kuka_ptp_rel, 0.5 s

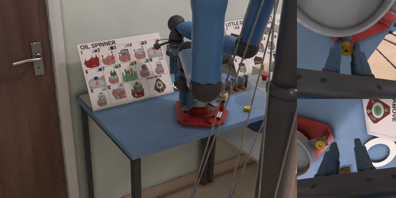R joints -10 4 102 0 -107 125, 454 -150 132, 0 0 -100, 90 -43 0, 31. L joints -45 -13 112 1 -99 129, 273 17 86, 0 -1 -100, -99 11 0, 22. Torso joints 796. Base. Camera -515 1176 749, 59 -69 -42, -76 -65 -1

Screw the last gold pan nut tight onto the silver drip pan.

R: PTP_REL {A1 -0.03, A2 -0.07, A3 0.12, A4 -0.01, A5 -0.03, A6 0.03}
L: PTP_REL {A1 -0.13, A2 0.08, A3 -0.09, A4 -0.01, A5 -0.43, A6 -49.04}
L: GRIP(0.0)
